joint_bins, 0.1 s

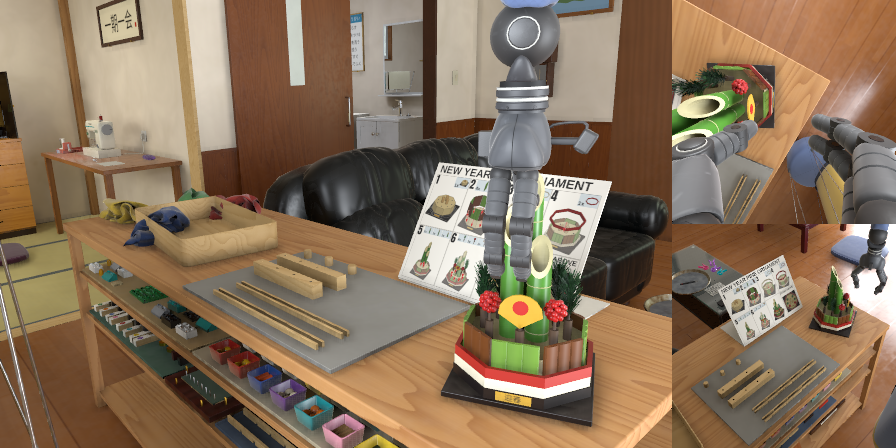R joints 95 76 -116 103 -69 -4 -84, 608 -626 253, 0 0 -100, -94 -34 0, 69, tips 0 -47 177, 15 45 178, -15 45 178. Torso joints 930. Camera -20 -967 476, 66 71 -25, 73 -69 -4

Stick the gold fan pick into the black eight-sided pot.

done
